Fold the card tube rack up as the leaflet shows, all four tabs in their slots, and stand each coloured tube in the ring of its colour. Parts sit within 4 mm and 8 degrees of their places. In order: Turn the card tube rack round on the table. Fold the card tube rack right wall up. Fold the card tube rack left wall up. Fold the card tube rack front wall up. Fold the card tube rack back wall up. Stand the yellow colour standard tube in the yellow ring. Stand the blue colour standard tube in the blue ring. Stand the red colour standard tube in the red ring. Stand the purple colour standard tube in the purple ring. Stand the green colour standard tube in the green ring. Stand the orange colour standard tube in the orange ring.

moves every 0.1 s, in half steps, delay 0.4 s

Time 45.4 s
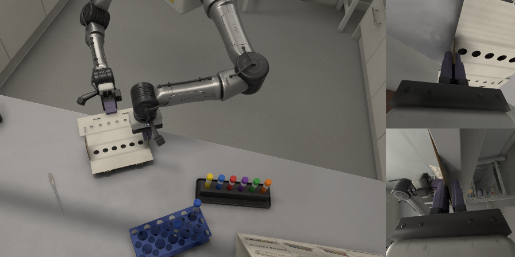C553 R446729434531500405500600500006e411719556 L479720407500600500405500468005e556668433

hold
hold
R500500500500500500500
hold
hold
hold
R500500500500500500514 L501500498
R500500500500500500510 L503500499499500502480
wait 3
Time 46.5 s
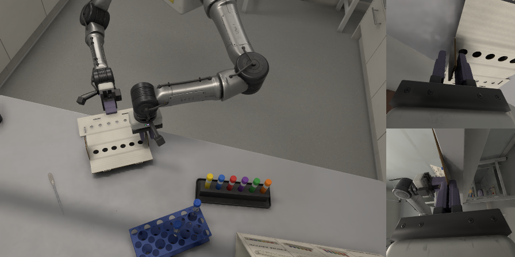C553 R446729434531499405499600499002e411719556 L479720407500600500405500468020e556668433

hold
hold
hold
hold
R500500500500500500488 L500500500500500500518
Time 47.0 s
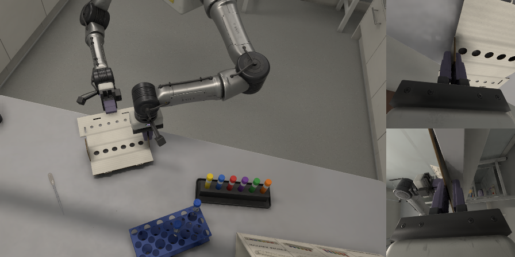C553 R446729434531499405499600499012e411719556 L479720407499600499405499468003e557667433

hold
hold
hold
hold
hold
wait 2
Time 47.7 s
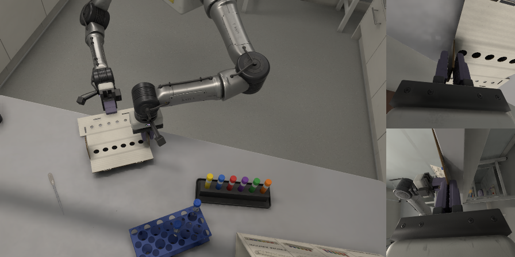C553 R446729434531499405499600499003e411719556 L479720407499600499405499468018e557667433

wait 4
L501482498500500500540
L501464496500500500540
L501442498500502500540
R500500500502500501500 L499430497500508500540
R501492498510500502500 L488448482499534497540
R503480499517500505500 L472478463498562495540
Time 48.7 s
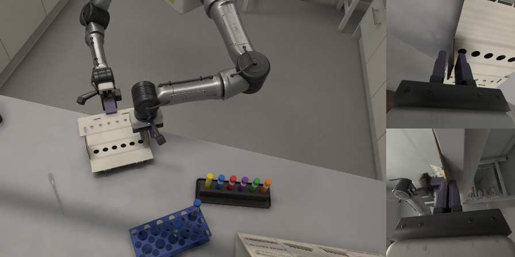C553 R446729434531499405500600499002e411719556 L479717406499600499405499468020e557667433

R503460497529500509500 L459496451499580493540
R502442494538500513500 L455500450497586492533
R499428493543500515500e495468464 L456500448496590494500e437498486
R499426493543500515500e479444449 L457498446496590494500
R499438493538500513500 L456500448496588494500
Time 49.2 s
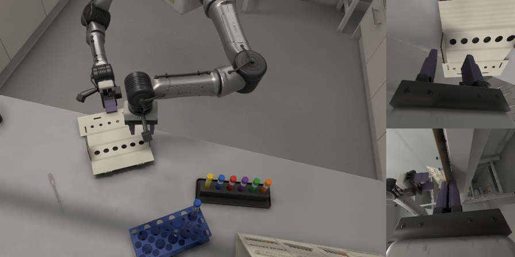C553 R446726434531509405497600509002e411720557 L475705401501600499400501500051e553665431

R504454495530500510500 L456508453496584494500
R505472498521500506500 L464530460496568494500
R505484498511500504500 L471556469497548497500
R501494498504500501500 L475574477498534499500
L477578482498524499500
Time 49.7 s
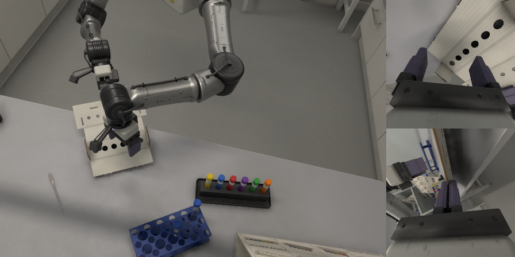C553 R446709432527547416485589544002e410711547 L463705387504600494433507573080e536665428

L480564490498516499500
L486546497498510499500
L494528500
L499520502
L499514502498500499500
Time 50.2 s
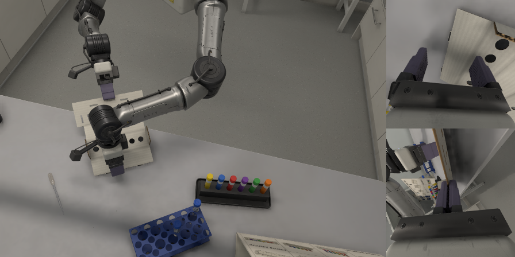C553 R447706431526554420483584551002e410705543 L456721380503600491465509593080e524670428

R501498503496498499500 L498506499
R499510504489498496500 L499484491
R496526505479498494500 L501464481
R496550509468498489500 L503448467499498502500
R496566511457500485500 L505442455502498501500
